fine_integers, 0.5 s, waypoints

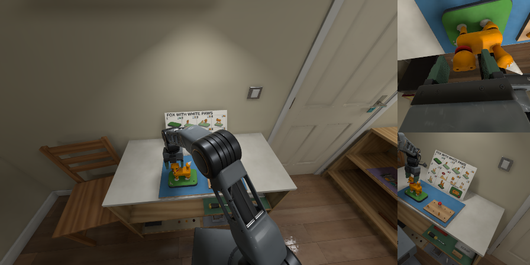R 446 325 152, -17 -1 -99, 15 -99 -2, 67. Base. Camera 25 172 760, 75 4 -66, 6 -100 0
44612,32501,15195,-31175,-2408,2690,6666,0,0,0

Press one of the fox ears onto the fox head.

44507,29836,23374,-31170,-2416,2666,2666,74,1,-1
